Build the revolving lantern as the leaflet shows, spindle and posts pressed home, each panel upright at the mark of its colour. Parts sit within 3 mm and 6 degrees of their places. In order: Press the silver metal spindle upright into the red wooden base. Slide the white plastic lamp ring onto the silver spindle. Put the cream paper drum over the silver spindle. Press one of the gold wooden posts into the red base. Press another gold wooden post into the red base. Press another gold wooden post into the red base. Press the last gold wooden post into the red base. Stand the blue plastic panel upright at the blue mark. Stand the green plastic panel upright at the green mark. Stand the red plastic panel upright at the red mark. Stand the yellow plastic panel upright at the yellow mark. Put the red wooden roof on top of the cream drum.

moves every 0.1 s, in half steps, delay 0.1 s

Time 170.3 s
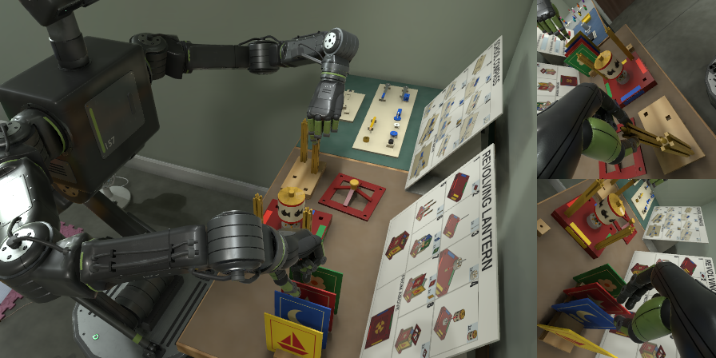C541 R511648357529595489537500593015t514532624i523562625m506561625r490540566l479539559e419619346 L527657471500600500537500593005t515468624i516441626m506457574r490460566l479461559e493637542

Lt501493498i501507497m500500498r500500498l500500498
Lt501489496i502511495m500500497r500500497l501500497
hold
Lt501489497m500500497r500500497l501499497
Li502510497m500500497r500500497
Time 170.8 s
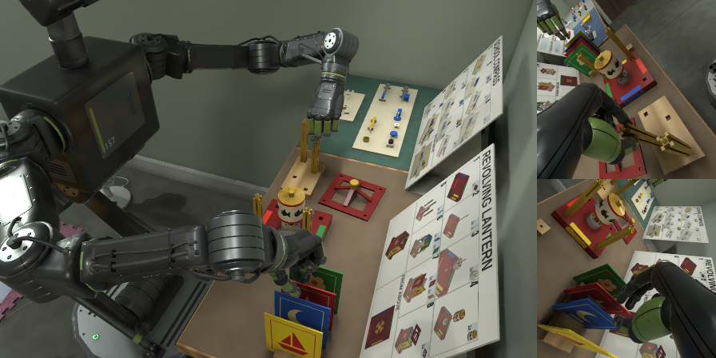C541 R511648357529595489537500593015t514532624i523562625m506561625r490540566l479539559e419619346 L527657471500600500537500593003t515467624i516442625m506456572r490460564l479461557e493637542

Lm500500497l500500498
Lm500500497r500500497l500500498
hold
Li501511496m500500497r500499497l500499498
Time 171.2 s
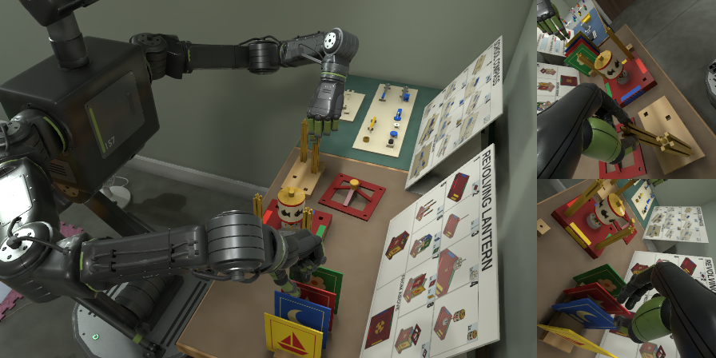C541 R511648357529595489537500593015t514532624i523562625m506561625r490540566l479539559e419619346 L527657471500600500537500593003t515467624i517442625m506456568r490460560l479460554e493637542

L498496501
L498494501m500500497r500499498l500499498
L498492501
L498490501
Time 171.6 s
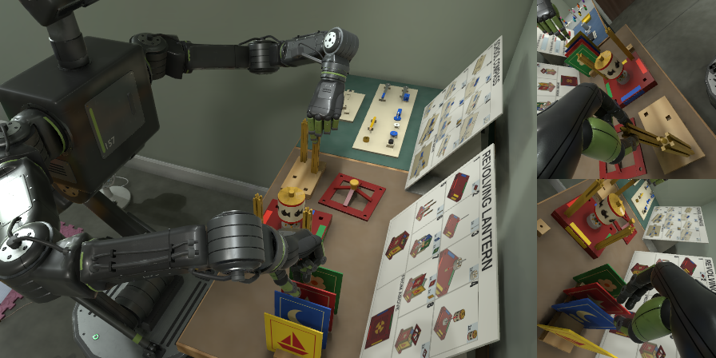C541 R511648357529595489537500593015t514532624i523562625m506561625r490540566l479539559e419619346 L527656471500600500537500593003t515467624i516442625m506456565r491459557l479459552e493637542

L498488501t502489497m500499498r499499499l500499499e503486501
L498484501e501488502
L498482501
L498482501
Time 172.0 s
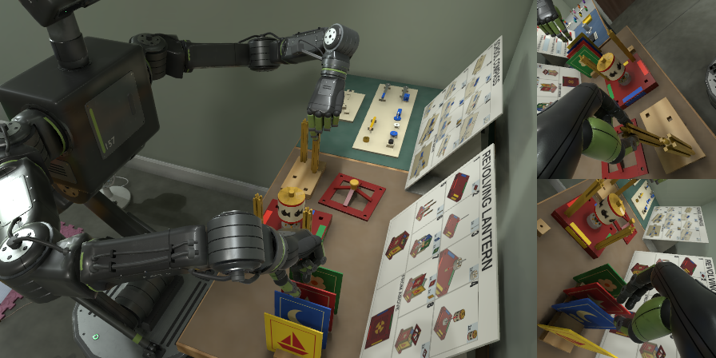C541 R511648357529595489537500593015t514532624i523562625m506561625r490540566l479539559e419620346 L527654471500600500537500593003t515467624i516442625m506455563r490458556l478458551e494635543

L498484501
L496484501
L498482501
L498482501
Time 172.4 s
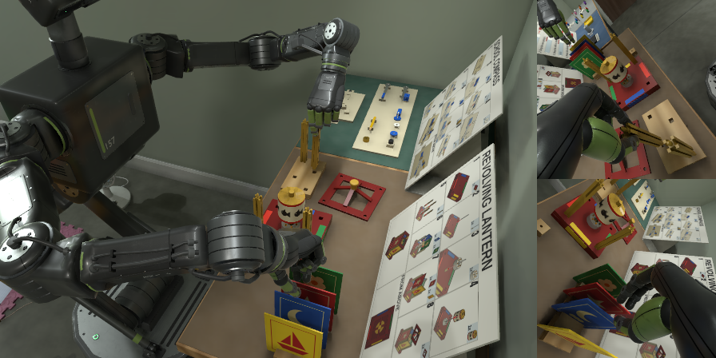C541 R511648357529595489537500593015t514532624i523562625m506561625r490540566l479539559e419619346 L527651471500600500537500593003t515467624i516442625m506455563r490458556l478458551e494634542

hold
hold
hold
L499498496
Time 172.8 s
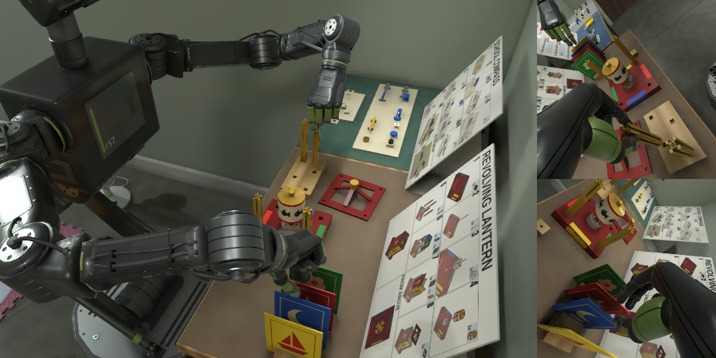C541 R511648357529595489537500593015t514532624i523562625m506561625r490540566l479539559e419619346 L527649471500600500537500593003t515467624i516442625m506455563r490458556l478458551e494633541

L498500490
L497498482
L498498473
L497496467
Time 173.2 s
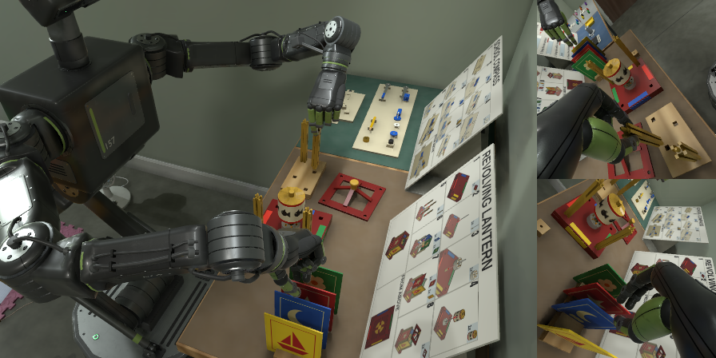C541 R511648357529595489537500593015t514532624i523562625m506561625r490540566l479539559e419619346 L527649468500600500537500593003t515467624i516442625m506455563r490458556l478458551e495633540

L497496460499500498500
L498494458
L498494458
L497496460
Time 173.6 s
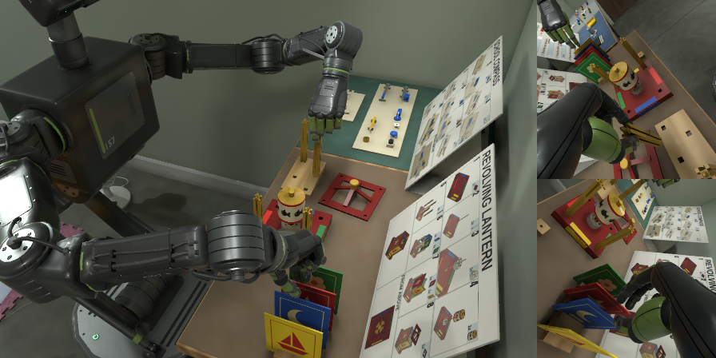C541 R511648357529595489537500593015t514532624i523562625m506561625r490540566l479539559e419619346 L527649460500600500537500593003t515467624i516442625m506455563r490458556l478458551e497633534

L497498460
L498498462
L498496462
L498496462
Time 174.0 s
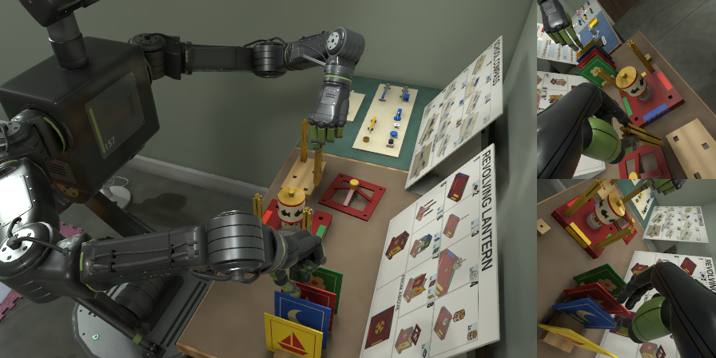C541 R511648357529595489537500593015t514532624i523562625m506561625r490540566l479539559e419619346 L527649451500600500537500593003t515467624i516442625m506455563r490458556l478458551e498632526

L498496462
L500496461
L500496461
L498496462499500498500
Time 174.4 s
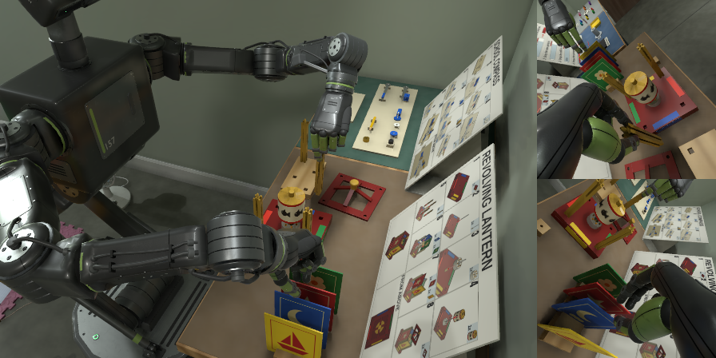C541 R511648357529595489537500593015t514532624i523562625m506561625r490540566l479539559e419619346 L527648442500600500537500593003t515467624i516442625m506455563r490458556l478458551e499630519

L498496462
L498500462e500486468
L498504462
L498506468
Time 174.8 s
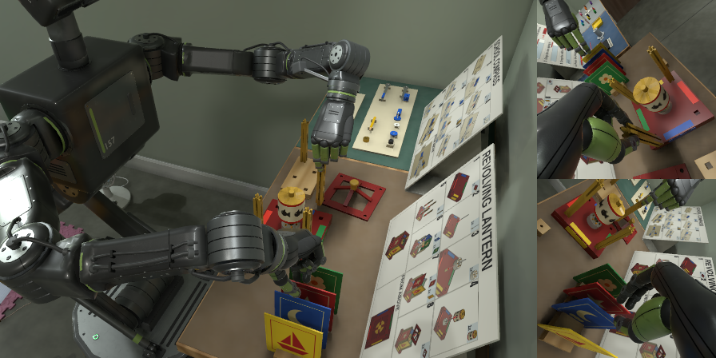C541 R511648357529595489537500593015t514532624i523562625m506561625r490540566l479539559e419619346 L527648433501600500537500593003t515467624i516442625m506455563r490458556l478458551e499628512

L499508475
L500506483
L500502489
L500500496
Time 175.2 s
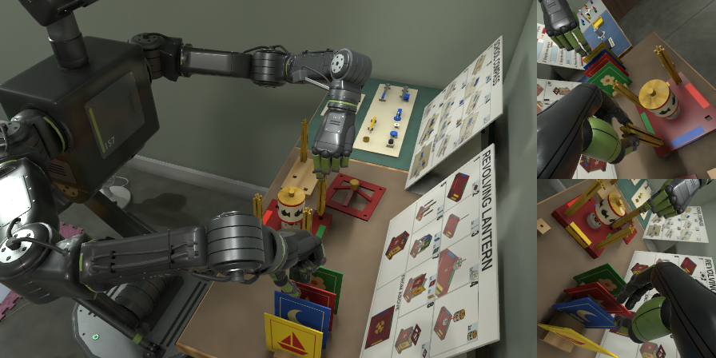C541 R511648357529595489537500593015t514532624i523562625m506561625r490540566l479539559e419619346 L527650428501600500537500593003t515467624i516442625m506455563r490458556l478458551e498628506

hold
hold
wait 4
L498498505
hold
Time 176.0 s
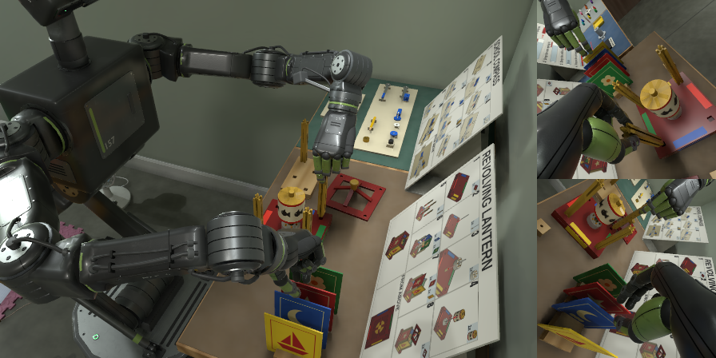C541 R511648357529595489537500593015t514532624i523562625m506561625r490540566l479539559e419619346 L528650427501600499537500593003t515467624i516442625m506455563r490458556l478458551e498628506

hold
hold
L499500503
L499504503
L498504501
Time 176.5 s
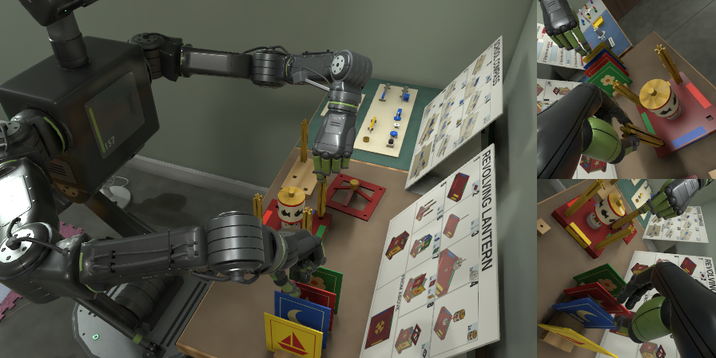C541 R511648357529595489537500593015t514532624i523562625m506561625r490540566l479539559e419619346 L528651428501600499537500593003t515467624i516442625m506455563r490458556l478458551e498628506

L498504501
hold
hold
hold
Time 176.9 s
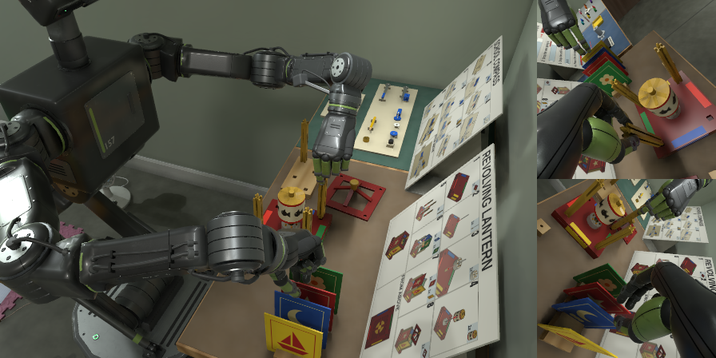C541 R511648357529595489537500593015t514532624i523562625m506561625r490540566l479539559e419619346 L528652428501600500537500593003t515467624i516442625m506455563r490458556l478458551e498629506

L499502503
L499506503t501489497i502510497r500499499
L499506503
L499506503
hold
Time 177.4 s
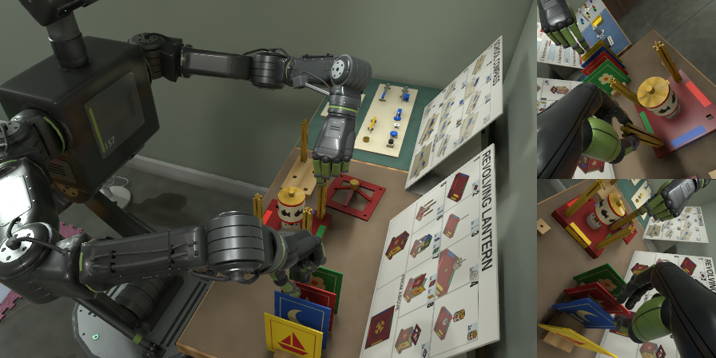C541 R511648357529595489537500593015t514532624i523562625m506561625r490540566l479539559e419619346 L528653428501600500537500593003t515466624i516441625m506455563r490457556l478458551e498629506

hold
hold
L497500503
L499502503
L499502503
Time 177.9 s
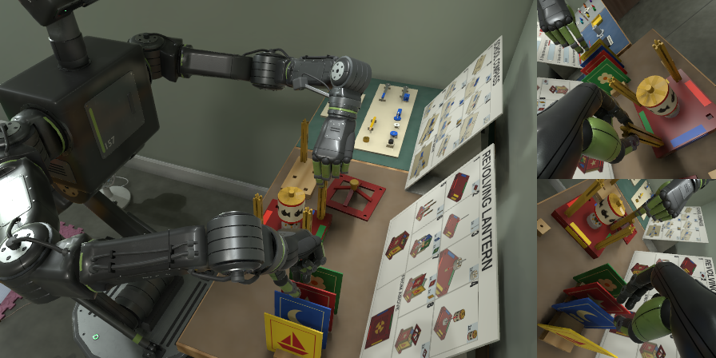C541 R511648357529595489537500593015t514532624i523562625m506561625r490540566l479539559e419619346 L528654428501600499537500593003t515466624i516441626m506455563r490457556l478458550e498630506

L499502503
L497502503
L497502503
L499502503
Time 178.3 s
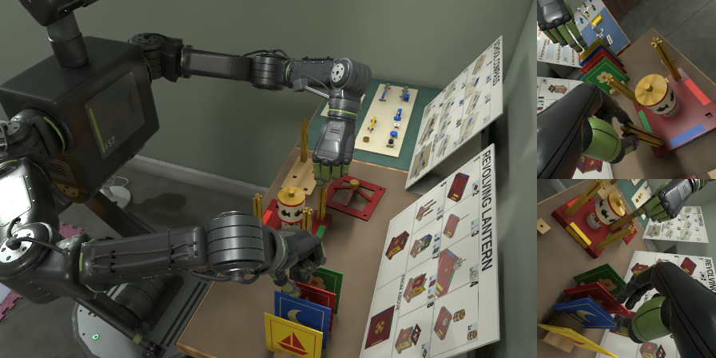C541 R511648357529595489537500593015t514532624i523562625m506561625r490540566l479539559e419619346 L528655428501600499537500593003t515466624i516441626m506455563r490457556l478458550e498631507

L501504502
hold
hold
hold
